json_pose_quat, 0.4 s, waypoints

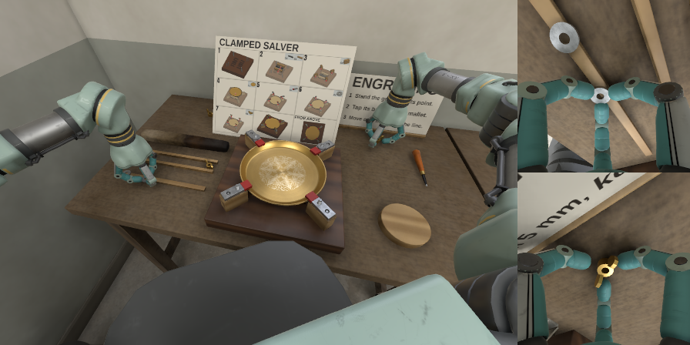R 514 -576 801, 0 0 -100, -100 0 0, 34, tips 0 -25 132, 22 12 132, -21 13 132. L 567 166 806, 0 0 -100, 87 -49 0, 19, tips 0 15 133, 17 -11 132, -13 -11 134. Base. Head -17 49. Camera 100 -25 1283, 63 -19 -76, -30 -95 0
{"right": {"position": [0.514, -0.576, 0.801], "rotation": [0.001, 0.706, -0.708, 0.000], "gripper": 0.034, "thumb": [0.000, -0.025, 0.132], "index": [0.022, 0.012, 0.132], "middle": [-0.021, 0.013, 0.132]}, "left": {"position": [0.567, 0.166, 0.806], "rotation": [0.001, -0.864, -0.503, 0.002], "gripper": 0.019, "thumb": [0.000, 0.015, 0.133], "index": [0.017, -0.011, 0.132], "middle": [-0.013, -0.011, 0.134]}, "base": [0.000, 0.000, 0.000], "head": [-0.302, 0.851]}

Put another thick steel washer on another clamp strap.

{"right": {"position": [0.515, -0.576, 0.801], "gripper": 0.033, "index": [0.021, 0.013, 0.132], "middle": [-0.021, 0.012, 0.132]}, "left": {"position": [0.568, 0.166, 0.853], "rotation": [0.000, -0.864, -0.503, 0.002], "gripper": 0.001, "thumb": [0.000, 0.009, 0.129], "index": [0.012, -0.007, 0.129], "middle": [-0.005, -0.003, 0.128]}, "head": [-0.300, 0.851]}
